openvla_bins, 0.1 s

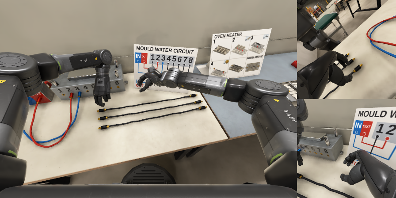R -46 -69 680, -63 57 53, -19 -78 60, 34, tips 14 23 125, 24 71 125, 6 72 125, -10 40 66, -21 39 60. L -248 7 632, -7 64 77, 0 -77 64, 30, tips 15 -24 124, 24 -70 125, 6 -70 125, -10 -40 66, -21 -39 60. Base. Head 0 52. Camera 589, 0 -61 -79

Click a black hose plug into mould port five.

128 128 128 128 128 128 89 128 128 128 128 128 128 128 128 128 128 128 128 128 128 128 128 133 127 126 122 123 81 128 128 128 128 128 128 128 128 128 128 128 128 128 128 128 128 128 128 128 128
